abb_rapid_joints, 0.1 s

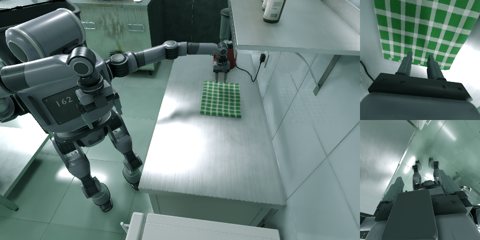R joints 135 -4 -104 62 -43 98 -116, 401 38 1217, 0 0 -100, 0 -100 0, 94. L joints 86 88 -88 36 -87 83 -100, 256 800 951, 8 6 -100, -74 -67 -10, 39. Torso joints 386. Camera 939 -52 1704, -55 42 -72, 61 79 -1
T_ROB_R: MoveAbsJ [134.6,-4.2,-103.6,61.6,-43.4,98.1,-116.2], vmax, fine, tool0;
T_ROB_R: g_MoveTo 94.0;
T_ROB_L: MoveAbsJ [85.6,88.3,-87.8,36.2,-87.0,83.2,-100.0], vmax, fine, tool0;
T_ROB_L: g_MoveTo 39.2;
Set_torso [386.3];

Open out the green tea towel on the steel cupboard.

T_ROB_R: MoveAbsJ [134.6,-4.3,-103.6,61.5,-43.4,98.1,-116.2], vmax, fine, tool0;
T_ROB_L: MoveAbsJ [83.9,89.7,-86.9,36.4,-85.1,80.0,-75.7], vmax, fine, tool0;
